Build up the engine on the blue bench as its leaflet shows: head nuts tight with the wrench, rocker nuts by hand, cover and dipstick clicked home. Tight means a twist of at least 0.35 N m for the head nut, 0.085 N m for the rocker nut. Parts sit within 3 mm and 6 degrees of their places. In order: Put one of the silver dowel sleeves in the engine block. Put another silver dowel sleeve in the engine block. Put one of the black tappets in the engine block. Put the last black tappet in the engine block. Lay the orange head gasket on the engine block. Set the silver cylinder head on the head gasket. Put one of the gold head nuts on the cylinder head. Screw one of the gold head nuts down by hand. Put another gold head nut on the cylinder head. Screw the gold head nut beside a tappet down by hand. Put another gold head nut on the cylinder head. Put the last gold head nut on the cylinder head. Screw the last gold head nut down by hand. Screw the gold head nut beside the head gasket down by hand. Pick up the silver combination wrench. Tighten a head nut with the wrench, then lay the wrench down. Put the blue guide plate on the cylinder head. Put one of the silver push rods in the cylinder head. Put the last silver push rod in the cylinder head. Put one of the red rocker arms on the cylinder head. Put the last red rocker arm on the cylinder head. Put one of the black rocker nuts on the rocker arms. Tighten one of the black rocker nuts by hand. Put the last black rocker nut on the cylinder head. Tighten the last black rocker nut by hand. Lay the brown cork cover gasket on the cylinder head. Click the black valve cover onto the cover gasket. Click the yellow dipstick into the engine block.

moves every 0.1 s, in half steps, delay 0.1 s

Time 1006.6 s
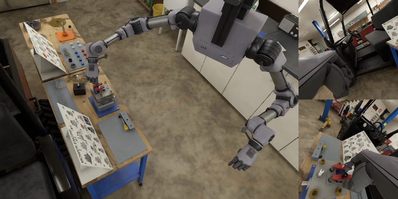C552 R436761480500600500507500400010t515528624i522564626m505544574r489540566l473538560e498691544 L627746343470594482561534572000t521456580i520453625m505456574r489460566l473463560e714710427

Rt500502499
Rt500507498i499493498m500500499r500500499l500500499
Rt500502500i500499500m500500501r500500501l500499500
R500500502500512500500t500498501i500499500l500500501
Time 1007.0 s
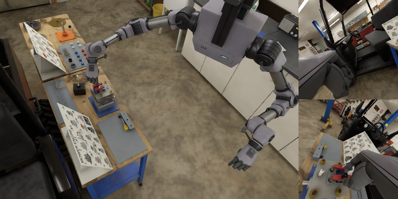C552 R436761480500600501508501400003t515534624i522559626m505544574r489540565l473538559e498692543 L627746343470594482561534572000t521456580i520453625m505456574r489460566l473463560e714710427

R500500502500526500500t501502499i500495498m500500499r500499500l500501500
R500502502500540500500t501507497i499490496m500500497r500500497l500500498
R498502502500550500500t500501500i500499500m500500499r500500499l500500499
R499500504500556500500m500500501r500500501l500500501
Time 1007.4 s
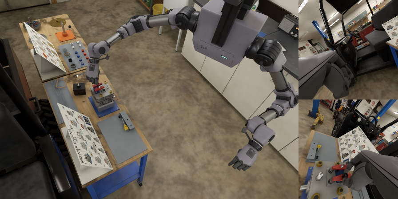C552 R436761480500600501487501401002t515534624i521559625m505544572r489540564l473538559e499689548 L627746343470594482561534572000t521456580i520453625m505456574r489460566l473463560e714710427

R501500504500560502500
R502502502500560502500r500500501l500500501
R502502500498558500500i500497499
R502502500498556500500t500501500
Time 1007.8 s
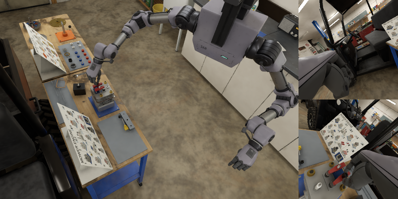C552 R436761481501600501447502415004t515533625i522561626m505544574r489540566l473538560e502686555 L627746343470594482561534572000t521456580i520453625m505456574r489460566l473463560e714710427

R502502500500556502500i500497499
R502500500500558502500i500497499
R500500502500560502500
R500500502500560502500
